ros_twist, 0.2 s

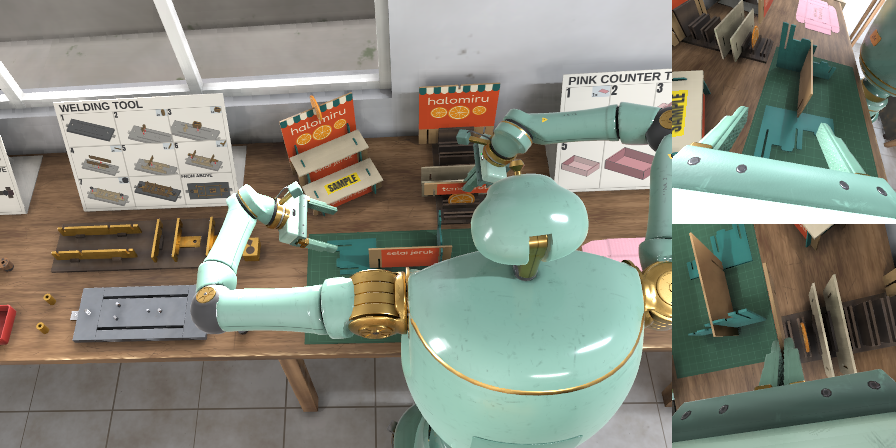R 467 34 153, 0 42 -91, 100 0 0, 3. L 382 351 123, 2 -82 -57, -100 -2 0, 91. Base. Camera -429 196 1507, 51 9 -86, 1 -100 -10

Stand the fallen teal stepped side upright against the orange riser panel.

right_twist: {linear: {x: 0.008, y: 0.000, z: -0.183}, angular: {x: 0.00, y: 0.00, z: 0.00}}
right_gripper: {position: 0.000}
left_twist: {linear: {x: -0.062, y: 0.069, z: -0.184}, angular: {x: -0.45, y: -0.01, z: 0.02}}
left_gripper: {position: 0.091}
cmd_vel: {linear: {x: 0.000, y: 0.000}, angular: {z: 0.00}}
